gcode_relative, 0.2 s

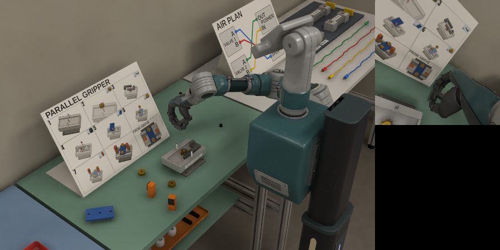R 521 -95 92, 0 0 -100, 99 -13 0, 30, tips 16 23 124, 24 67 126, 7 68 125, -10 43 56, -22 42 51. Base. Camera -443 1046 1162, 51 -63 -59, -78 -63 0

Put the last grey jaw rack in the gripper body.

G91 G1 X-21.5 Y39.1 Z8.4 A-0.2 B0.1 C1.7 S15.4
